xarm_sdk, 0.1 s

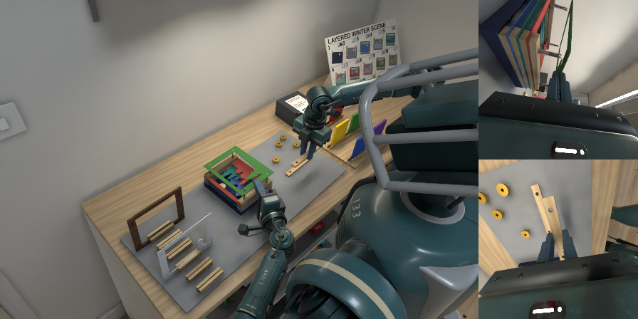R 416 -279 909, 1 0 -100, -100 3 -1, 17. L 445 -69 903, 86 -52 0, 0 0 100, 1. Base. Camera 9 515 1694, 48 -55 -69, -73 -68 3
right.set_servo_cartesian([415.7, -279.4, 908.7, -179.7, 0.2, -91.9])
right.set_gripper_position(129)
left.set_servo_cartesian([445.1, -69.4, 903.3, 90.1, 0.0, 58.8])
left.set_gripper_position(6)
base.move(0.0, 0.0, 0.0)

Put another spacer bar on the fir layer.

right.set_servo_cartesian([439.5, -256.2, 933.7, -179.6, 0.3, -91.9])
right.set_gripper_position(0)
left.set_servo_cartesian([445.2, -69.2, 903.6, 90.1, 0.0, 58.8])
left.set_gripper_position(4)
